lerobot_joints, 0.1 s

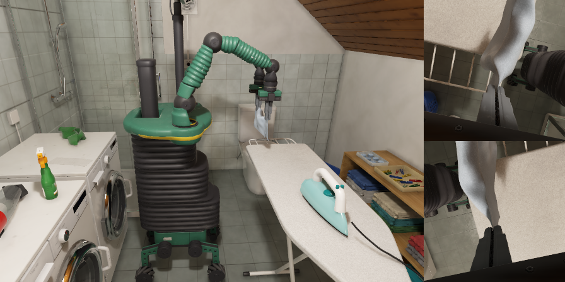R joints -10 20 -5 97 2 63 -87, 492 -156 1096, 0 0 -100, 100 2 0, 2. L joints 1 24 22 96 -5 60 -67, 488 52 1086, 0 -9 -100, -100 -2 0, 2. Torso joints 690. Base. Camera 123 -1508 1524, 5 92 -38, 100 -5 0
{"right_j1.pos": -9.7, "right_j2.pos": 20.2, "right_j3.pos": -5.4, "right_j4.pos": 97.1, "right_j5.pos": 2.3, "right_j6.pos": 62.8, "right_j7.pos": -87.5, "right_grip.pos": 2, "left_j1.pos": 1.3, "left_j2.pos": 23.9, "left_j3.pos": 22.4, "left_j4.pos": 95.6, "left_j5.pos": -4.9, "left_j6.pos": 60.2, "left_j7.pos": -67.4, "left_grip.pos": 2, "t1.pos": 689.9, "forward.pos": 0.0, "left.pos": 0.0, "turn_left.pos": 0.0}

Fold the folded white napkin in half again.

{"right_j1.pos": -9.7, "right_j2.pos": 20.2, "right_j3.pos": -5.4, "right_j4.pos": 97.1, "right_j5.pos": 2.3, "right_j6.pos": 62.8, "right_j7.pos": -87.4, "right_grip.pos": 1, "left_j1.pos": 2.0, "left_j2.pos": 23.7, "left_j3.pos": 22.3, "left_j4.pos": 95.9, "left_j5.pos": -4.8, "left_j6.pos": 60.1, "left_j7.pos": -68.1, "left_grip.pos": 4, "t1.pos": 689.9, "forward.pos": 0.0, "left.pos": 0.1, "turn_left.pos": 0.0}
